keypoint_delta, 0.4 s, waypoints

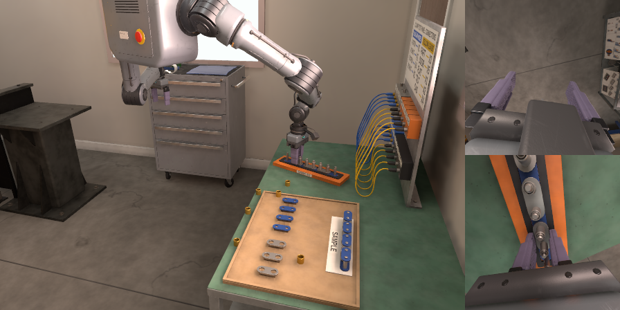R 256 659 1408, 0 100 0, -65 0 -76, 26. L -397 531 1916, 0 100 0, 73 0 -68, 94. Base. Camera 1539, -1 41 91, 100 2 0

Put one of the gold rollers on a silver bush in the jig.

R500472499500500500499500500 L500500500 B500500500
